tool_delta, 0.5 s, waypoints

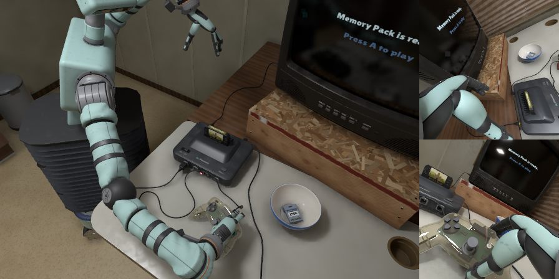R 52 761 377, 14 85 52, 75 -43 50, 71, tips 13 -3 105, 18 83 106, 3 78 106. L -23 436 783, -14 98 -16, -99 -13 7, 81, tips 13 9 104, 18 -89 104, 3 -88 105. Camera 806, 0 73 68, 100 0 0

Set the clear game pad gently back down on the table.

R500501484500496500505t500496500i500500500m500504500 L500499500500499500500t500500500i500501501m500500500
